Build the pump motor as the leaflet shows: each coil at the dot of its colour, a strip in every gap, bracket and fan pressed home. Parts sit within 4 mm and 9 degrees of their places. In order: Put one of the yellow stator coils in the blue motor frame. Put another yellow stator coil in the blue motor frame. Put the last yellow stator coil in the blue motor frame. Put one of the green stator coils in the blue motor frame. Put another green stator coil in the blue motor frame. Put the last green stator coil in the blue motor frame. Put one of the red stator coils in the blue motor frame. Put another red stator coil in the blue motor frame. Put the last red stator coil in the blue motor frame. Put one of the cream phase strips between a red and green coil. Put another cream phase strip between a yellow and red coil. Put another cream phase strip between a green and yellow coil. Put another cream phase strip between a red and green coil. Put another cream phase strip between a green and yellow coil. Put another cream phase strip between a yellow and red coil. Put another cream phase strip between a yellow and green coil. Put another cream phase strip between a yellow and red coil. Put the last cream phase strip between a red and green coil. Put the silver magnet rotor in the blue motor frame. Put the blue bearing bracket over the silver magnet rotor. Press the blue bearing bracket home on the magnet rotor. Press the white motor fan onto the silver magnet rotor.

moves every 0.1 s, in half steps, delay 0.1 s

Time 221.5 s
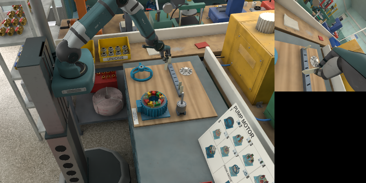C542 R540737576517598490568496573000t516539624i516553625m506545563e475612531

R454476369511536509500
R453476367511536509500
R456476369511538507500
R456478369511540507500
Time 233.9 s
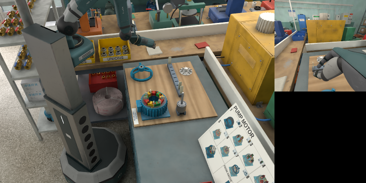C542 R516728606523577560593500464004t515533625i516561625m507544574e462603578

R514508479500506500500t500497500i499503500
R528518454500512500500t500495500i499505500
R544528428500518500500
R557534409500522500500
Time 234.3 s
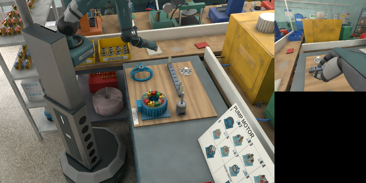C542 R521730600527577559591500458009t515530625i515564625m507544574e464605576

R564538397500526500500
R566540390500526500500
R566540390500524498500
R567542388498524498500
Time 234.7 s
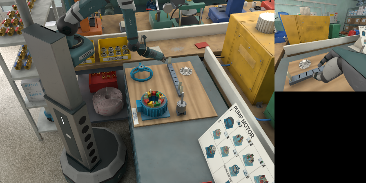C542 R535739579537576553582501443012t515528625i515565625m507544574e473613565

R567542388498522500500
R565540388500522500500
R562538393500520500500
R556534401500518500500
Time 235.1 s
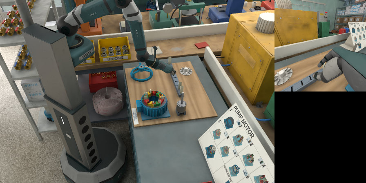C542 R549748557545576547572501430012t515528625i515565625m507544574e479623554

R544526422498514500500
R530518443498508498500
R515508467
R505502486500502500500
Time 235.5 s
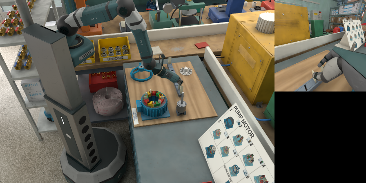C542 R558753543549576542566500425012t515528625i515565625m507544574e482632545

hold
hold
hold
hold
R507506513500498500500
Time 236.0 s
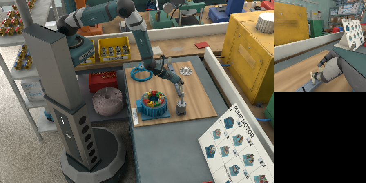C542 R558753542549577542565500424012t515528625i515565625m507544574e482632544

R512514523500496498500
R510528519500496498500
R505536510500498500500
R502524504
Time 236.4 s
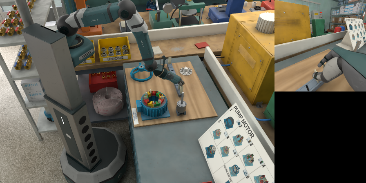C542 R560756545548576543567500426012t515528625i515565625m507544574e483636546

hold
hold
Rt500507500i501495500
R500500500
Rt500507500i500495500
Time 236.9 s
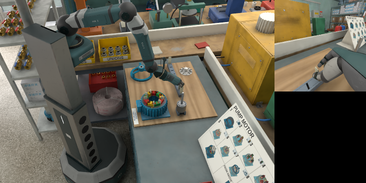C542 R560759545548576543567500426010t515529625i515564626m507544574e484639546

Rt500506500i500495500
Rt500506500i500495500
Rt500506500i501494500
Rt500502499i500498499
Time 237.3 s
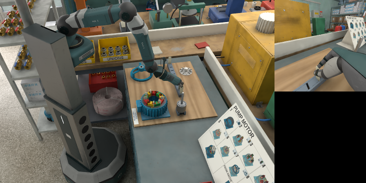C542 R560759545548576543567500426000t515537625i516558626m507544574e484639546

Rt500506498i501494498
Rt501510496i502491496m500500497
Rt501512496i502489496
R500500500m500500497
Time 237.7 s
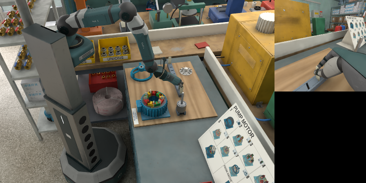C542 R560759545548576543567500426000t516538625i516557625m507544573e484639546

Rt500511496m500500497
Rm500500497
Rm500500497
hold
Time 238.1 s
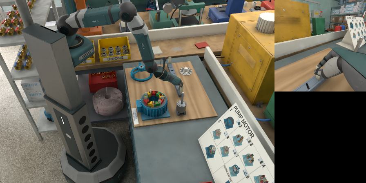C542 R560759545548576543567500426000t516539624i516556625m507544569e484639546

R500494502m500500497
R500476502
R498454500
R492440495500502500500m500500497
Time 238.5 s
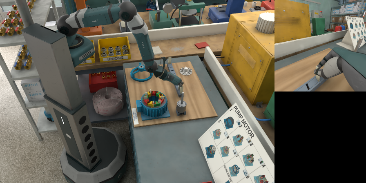C542 R560757545548576543567500426000t516539624i516556625m507544566e483637546

R481434485502504500500
R459440469504510498500
R440446451506516496500
R425450436506520496500
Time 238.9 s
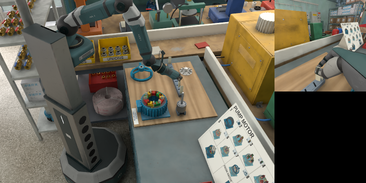C542 R555744541551575542564500423000t515541624i516555625m507544563e479624545

R414454431506522496500
R410456427508524495500
R412460427508526493500
R420470432506524494500
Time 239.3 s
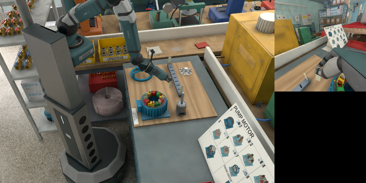C542 R538734527560571537551502414000t515541624i516555625m507544563e470613537

R433486441506522496500
R455506459504516498500
R476520478
R489518491500504500500
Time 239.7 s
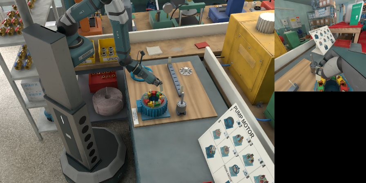C542 R524730515567568530537504407000t515541624i516555625m507544563e465609530

Rt503508497m500501500
hold
R500500500
hold
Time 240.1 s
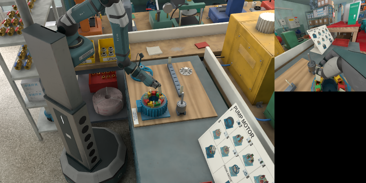C542 R523732514568567529536504407000t515541624i516555625m507545563e466611529

R496504500500502496500
R492506499502504494500
R494508498502504496500
R500506500
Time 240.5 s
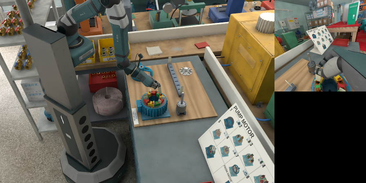C542 R522733513570566528535504406000t515541623i516555625m507545563e467612528

R502506502
R502510502500500500500
R502516502
R502518502
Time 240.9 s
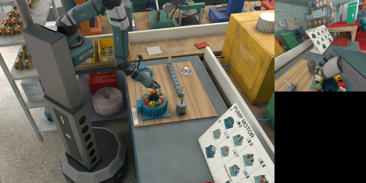C542 R523735514570565528534504406000t515541623i516555625m507545563e468614528

R502512502
R500504500500500500500
R500500500
hold
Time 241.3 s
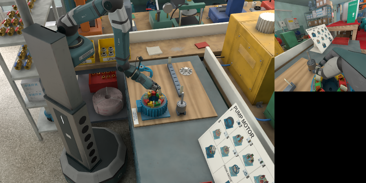C542 R523737514570565529535504406000t515541623i516555625m507545563e469617527

R500504500
R504522502
R508540503500498500500
R517546507
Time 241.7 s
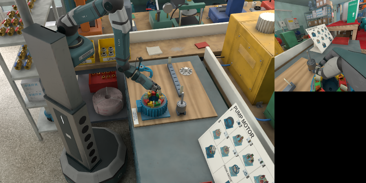C542 R523739514570565529535504406000t515541623i516555625m507545563e470619527

R521542508500496500500
R514542505
R506540502
R500526500
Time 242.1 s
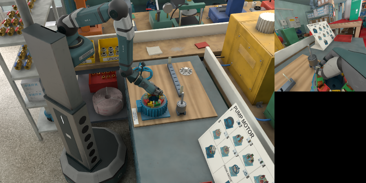C542 R527747515570565530537504407000t515541623i516555625m507545563e475628527

hold
R498506500500500500500
hold
hold
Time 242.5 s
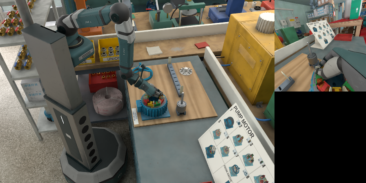C542 R527751515570565530537503407000t517541624i517555625m507545563e476631526

R500504500t501506498i501493498
Rt500502499i500498499
Rt500499500i500501500
Rt500497500i500504500
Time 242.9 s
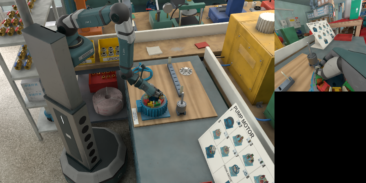C542 R527751515570565530537503407000t517540624i517555625m507545563e476631526

Rt500497500
R500504500
R500500500t499498500i499503501
R502484500i499504501
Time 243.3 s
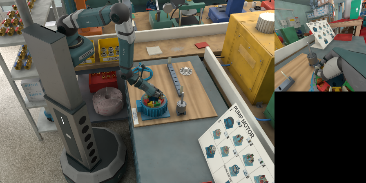C542 R527752515570565530537504407000t518538623i517556624m507545563e476631526

R506468504500498502500t498493500i498510501m500500502
R527470514496492504500t499493501i499507501m500501504
R552484526494486506500t499494501i499505500m500499505
R579504538493480509500t499496501m499498507
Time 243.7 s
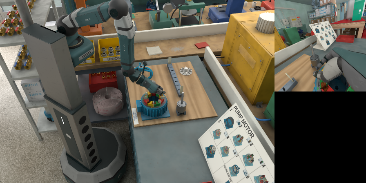C542 R531747517568566532540503409009t516531624i516564626m507546566e475626528

R598518548491476511500m499498506
R598522550491476511500m500499505
R592520547491478509500m500500502
R569516537492484507500m500500502
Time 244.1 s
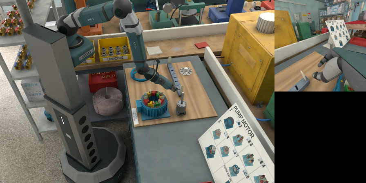C542 R550751527556573538555501416011t515529625i515566625m506543573e479629536

R548512524494488504500
R525506512
hold
R500500500500500500500
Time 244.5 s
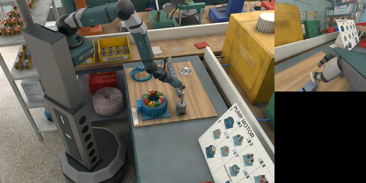C542 R559753532552576539561500420011t515528625i515566625m506543574e481633540

hold
R500500502
R507506513500498500500
R514514523500496502500
R512528519500496502500
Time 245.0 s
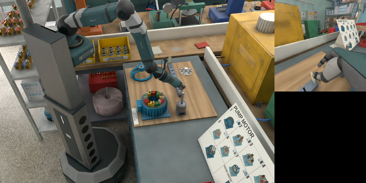C542 R560753533551576540561500421011t515528625i515566625m506543574e481634540

R505536510
R500526504
hold
hold
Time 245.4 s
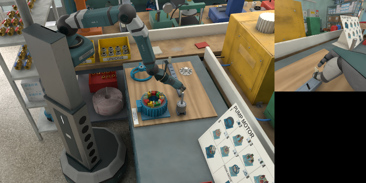C542 R561759536550577541563501422011t515528625i515566625m506543574e483639541

Rt500506500i500496501
hold
Rt500506500i500495500
Rt500506500i501492500
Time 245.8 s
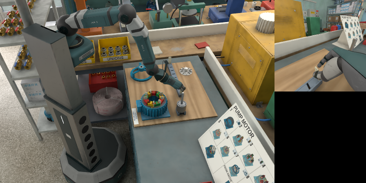C542 R561759536550577541563501422006t515532625i515563626m506543574e483639541

Rt500505500
Rt500505500i501493500
Ri501494499
Rt500505498i501493498
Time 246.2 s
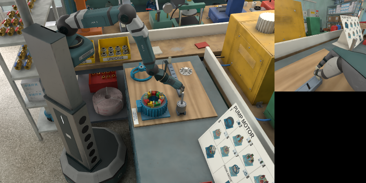C542 R561759536550577541563501422000t515537625i516557627m506543574e483639541

Rt500510496i501490496m500500497
Rt501512495i502488495
Ri502489496m500500497
R500494500m500500497
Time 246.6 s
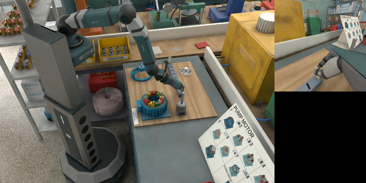C542 R561759536550577541563501422000t516538625i516554626m506543572e483639541

R500474500m500500497
R500452500498498500500m500500497
R490442501496496502500
R478438498492494507500m500500497
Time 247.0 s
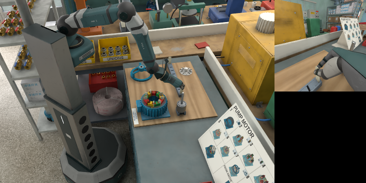C542 R561754535550577540563500422000t516538624i517555626m506543568e482635542

R453440494481486514500
R431444489472478520500
R417446489468472525500m500501497
R413450489470470526500
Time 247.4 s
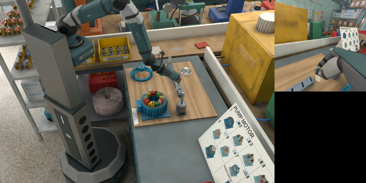C542 R551742533539586534570496429000t514540623i517554626m506543566e475619541

R425464490474474524500
R443482492481478520500
R465508493489488513500
R481524491494496506500
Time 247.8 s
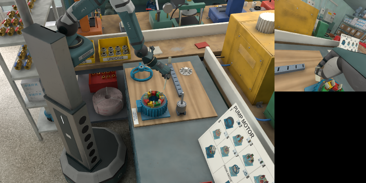C542 R536735531521595523582496443000t514540623i517554626m506544563e466605541

R485522483498502502500
R482506471500506502500t503509497m500501499
R479498466500508500500
R481494465500508500500
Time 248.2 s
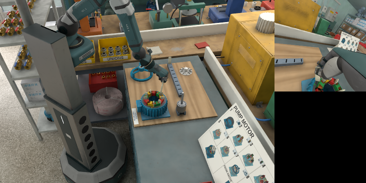C542 R530738527516597520583498444000t514540623i517554626m506545563e466606538

R490480479
R497466492
R498460498
R496464494500502500500
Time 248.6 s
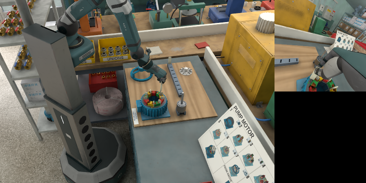C542 R528734523517597519581498441000t515540624i517554626m506545562e463603537

R480476477500506500500
R461490459500512500500
R447496442500516500500
R441500434500518500500
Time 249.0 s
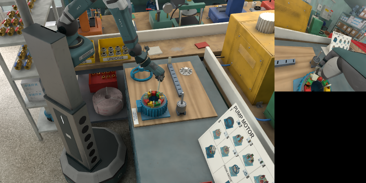C542 R524729518518597518578497437000t515540624i517554626m506545562e458598536

R443502438500518500500
R452506448500516500500
R469514466500510500500
R485520483
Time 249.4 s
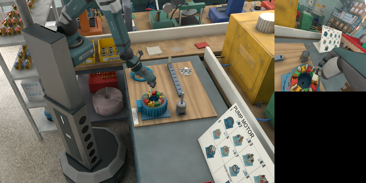C542 R513729506521597516569497428000t515540624i517554626m506545562e453597530

R493516492
hold
R498500498500500500500t503509497i501490496
hold
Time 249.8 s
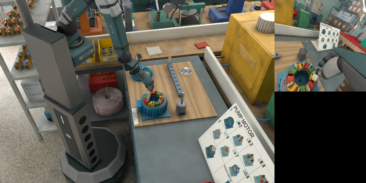C542 R511732504521597516568497426000t515540624i517554626m506545562e454599527

R500500500
R498504502502504494500
R496508502501508488500
R496508500501506490500
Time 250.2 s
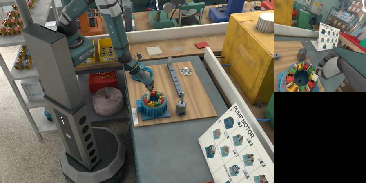C542 R511732503521597515567497426000t515540624i516553625m506545562e455599527

R500506500
R500506500
R500510498500500500500
R498516496
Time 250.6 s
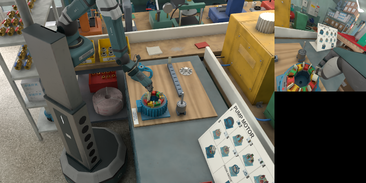C542 R510734504527595515564494424000t515540624i516553625m506545562e456601526

R498518498
R498512498
R498504500
hold
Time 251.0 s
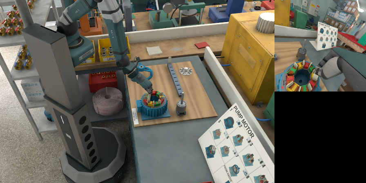C542 R510737503527595515564494423000t515540624i516553625m506545562e458604525

hold
R498516498500502500500
R498532496
R495538492500502500500
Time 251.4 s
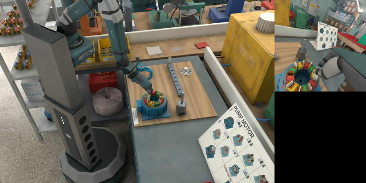C542 R510738503527595515564494423000t515540624i516553625m506545562e459605524

R493534491500502500500
R491530491500504500500
R491530491
R496530494
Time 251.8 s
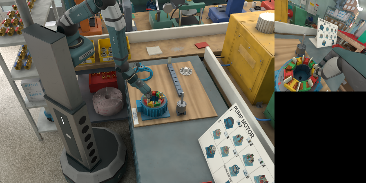C542 R508746502527595515562494422000t515540624i516553625m506545562e462611521

R500530498
R500520500
hold
Rt500509497
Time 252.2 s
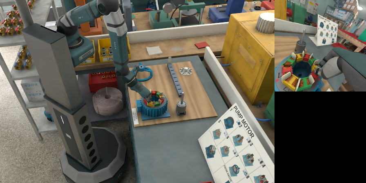C542 R508751501527595514562494422000t516540623i516554625m506545562e465616519

hold
Rt500507498i501492497
Rt500502499i500497499
Rt500499500i500501500
